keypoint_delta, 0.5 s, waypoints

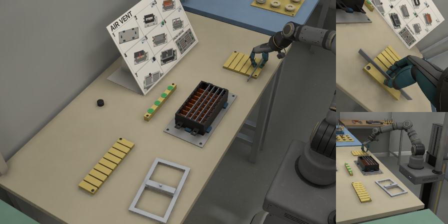R 353 1036 1287, 0 100 0, -87 0 50, 12, tips 13 27 105, 20 52 106, 5 51 105. Base. Camera 1922, -1 71 70, 100 2 0

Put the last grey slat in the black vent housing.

R498502500494500503508500496t500505500i500495500m500496500 B500500500
